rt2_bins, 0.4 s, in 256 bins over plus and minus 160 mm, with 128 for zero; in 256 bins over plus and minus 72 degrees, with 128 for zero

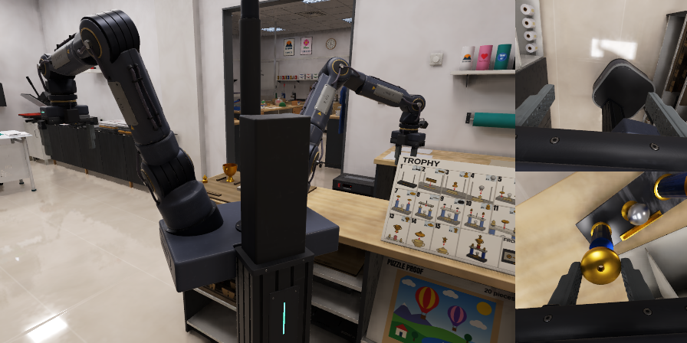R 52 -676 1069, 0 0 -100, -98 -18 0, 47. L 277 439 1184, 0 0 -100, 50 -86 0, 110. Base. Camera -768 320 1361, 88 -40 -27, -42 -91 0

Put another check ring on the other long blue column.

0 128 128 123 128 128 128 169 128 128 128 128 128 128 0 128 128 128
